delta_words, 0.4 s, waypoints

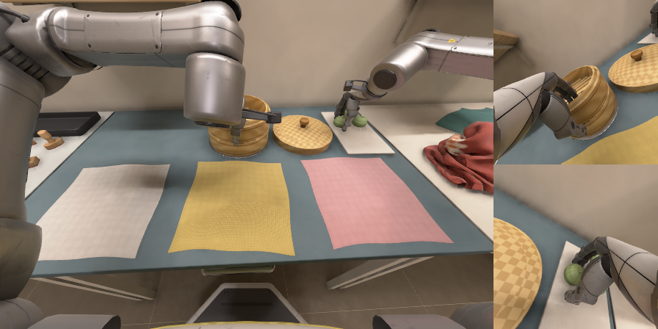R 349 327 535, 0 100 0, 17 0 99, 59, tips 12 13 134, 25 88 136, 7 89 136, -11 43 71. L -25 260 379, 0 96 29, 0 29 -96, 55, tips 13 -15 134, 24 -86 136, 7 -86 135, -11 -88 131. Base. Head 0 46. Camera 1154, 0 72 69, 100 0 0

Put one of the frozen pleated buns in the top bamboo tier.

R right 0 tipaway 0 open 1t500500500i500500500m500500500r500500500 L right 1 up 7 open 1t500501500i500500500m500500500r500502500
